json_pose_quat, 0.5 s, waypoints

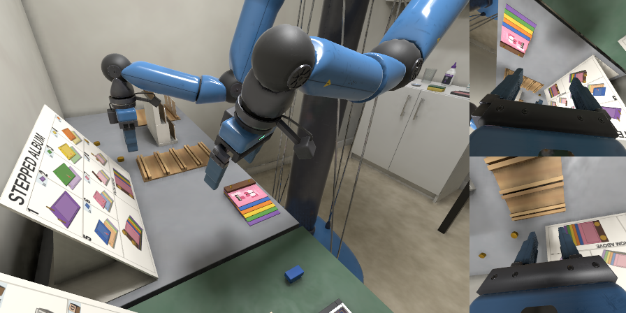R 241 -611 119, 0 -4 -100, 77 63 -3, 43. L 452 -250 216, -27 -33 -91, 87 -49 -8, 94. Base. Camera 822 -178 458, -85 -15 -50, -19 98 2
{"right": {"position": [0.241, -0.611, 0.119], "rotation": [0.009, 0.429, 0.903, -0.020], "gripper": 0.043}, "left": {"position": [0.452, -0.250, 0.216], "rotation": [0.075, 0.839, 0.499, -0.204], "gripper": 0.094}, "base": [0.000, 0.000, 0.000]}

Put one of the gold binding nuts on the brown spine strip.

{"right": {"position": [0.169, -0.720, 0.049], "rotation": [-0.003, 0.300, 0.954, 0.002]}, "left": {"position": [0.451, -0.250, 0.216]}}
